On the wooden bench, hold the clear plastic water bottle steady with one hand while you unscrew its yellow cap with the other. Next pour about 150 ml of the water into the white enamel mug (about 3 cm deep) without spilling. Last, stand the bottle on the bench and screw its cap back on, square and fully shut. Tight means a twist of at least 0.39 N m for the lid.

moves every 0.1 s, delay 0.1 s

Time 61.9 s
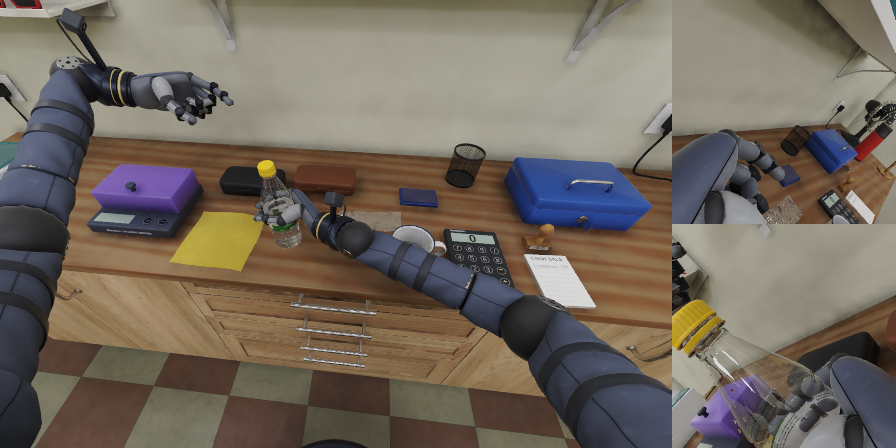C546 R459608362401515495493492599011t518522622i520553621m505543623r488550619l473561609e572602293 L442560378581531449447500415047t515496625i515411625m506457574r490460566l479461560e400571308

Rt498449491i501566488m499576492r498557498l493538495
Rt499446485m500568484r500567484l496554482
Rt498464482r501546483l499549476
Rt499482486i500512492m500514491l500527480
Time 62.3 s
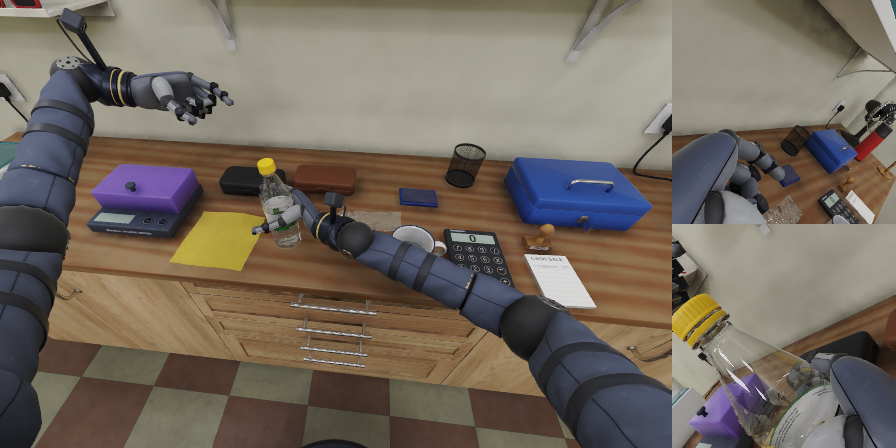C546 R459608362401515495493492599096t518480619i521618615m504613620r486605619l466596606e572602293 L442560378581530449447500415047t515496625i515411625m506457574r490460566l479461560e400571307

Rt496491489m500507494r500508494l503509491
R500500500t495495491r500504497l502505494
R502498500t495497494
R506495500
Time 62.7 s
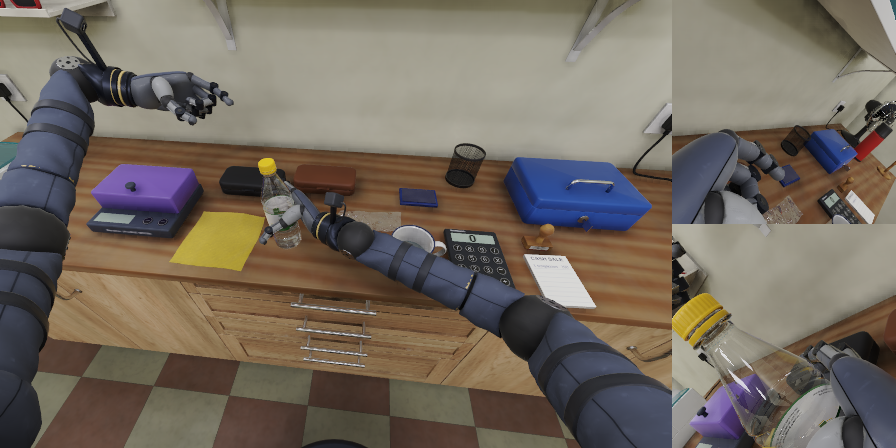C546 R459608362401515495493492599096t515463605i521629608m504629609r487629605l469623586e572602293 L442560378581530449447500415047t515496625i515411625m506457574r490460566l479461560e400571307

R512490501t502498498
R518485501t504500501
R524482501
R530479501t503500501
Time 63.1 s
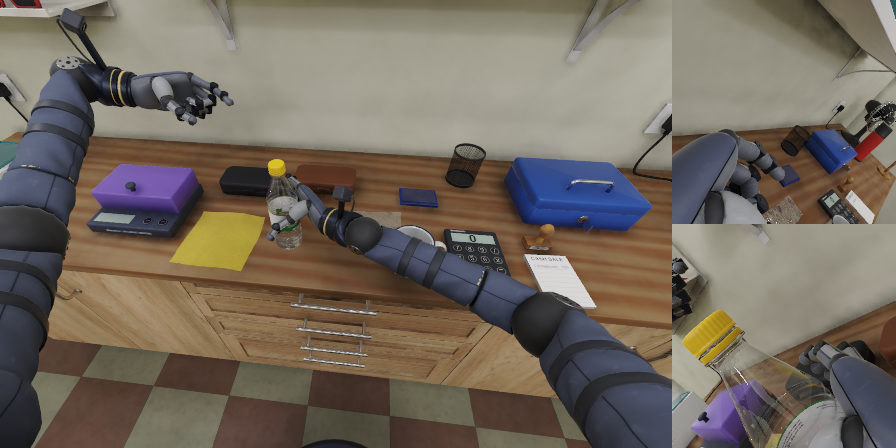C546 R464604362401515495494492599096t513463605i521630607m504630608r487631605l469625583e577600294 L442560378581530449447500415047t515496625i515411625m506457574r490460566l479461560e400571307

R533478502
R534478502
R532479502
R528482501
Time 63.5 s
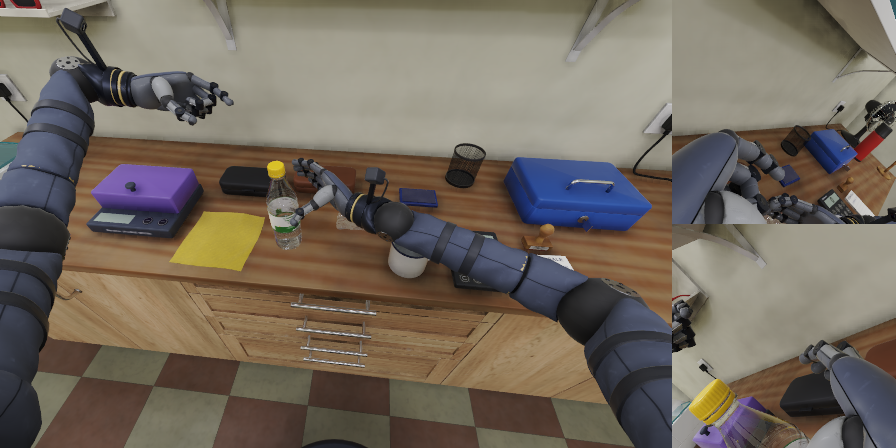C546 R478595363401515495494492599096t515463606i521630607m504630608r487631605l469625583e590590294 L442560378581530449447500415047t515496625i515411625m506457574r490460566l479461560e400571307

R523486501
R518490501
R511494501
R505497500
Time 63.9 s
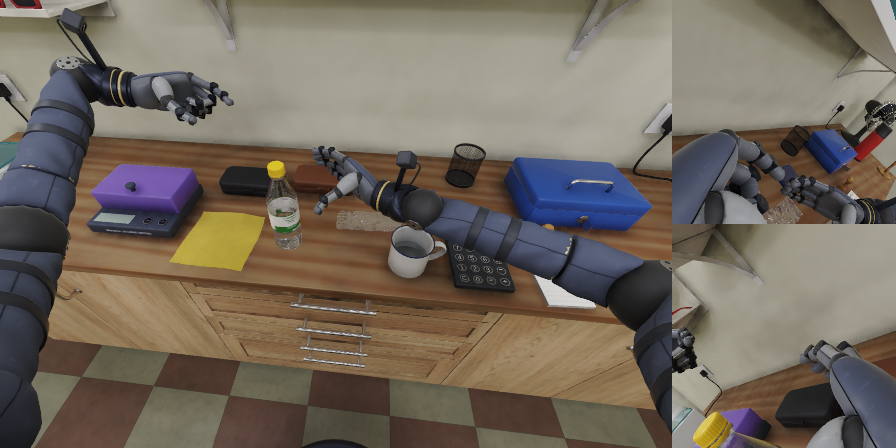C546 R488589364401515495494492599096t515463606i521630607m504630608r487631605l469625583e600580293 L442560378581530449447500415047t515496625i515411625m506457574r490460566l479461560e400571307

hold
R500500500
hold
hold
